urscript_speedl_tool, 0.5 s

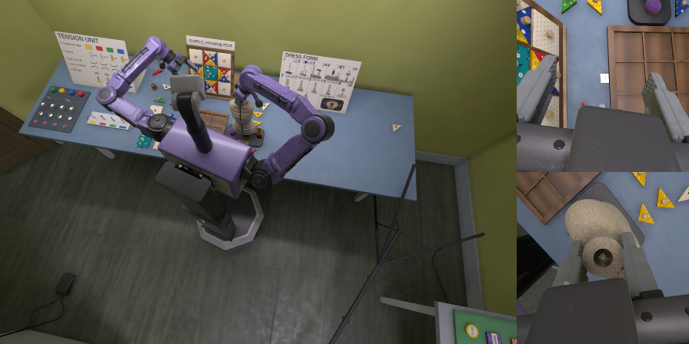R -87 986 738, -26 94 22, 64 0 77, 37. L -357 1083 959, 66 71 -25, -35 0 -94, 89. Base. Camera 1331, -1 93 36, 100 1 0

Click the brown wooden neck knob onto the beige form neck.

speedl(in_tool([0.000, 0.000, -0.006, 0.00, 0.00, 0.00]), a=5) # right
rq_move(101) # right
speedl(in_tool([-0.005, -0.001, -0.002, -0.01, -0.02, -0.01]), a=5) # left
rq_move(115) # left
set_base([0.000, 0.000, 0.000])
